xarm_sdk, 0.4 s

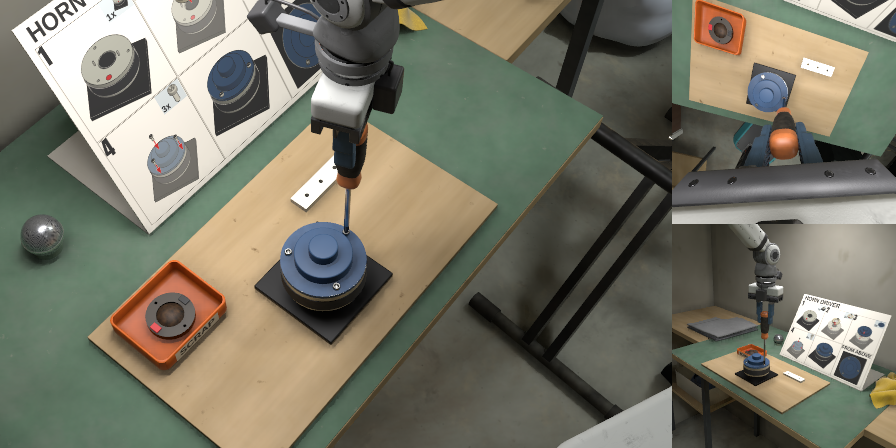R 514 215 249, 0 0 -100, 72 -70 0, 29. Camera 0 494 1014, 48 -24 -84, -45 -89 1
arm.set_servo_cartesian([513.7, 215.1, 249.3, -180.0, -0.2, 45.7])
arm.set_gripper_position(224)

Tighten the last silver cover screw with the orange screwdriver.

arm.set_servo_cartesian([515.0, 214.0, 253.7, -180.0, -0.2, 87.8])
arm.set_gripper_position(0)
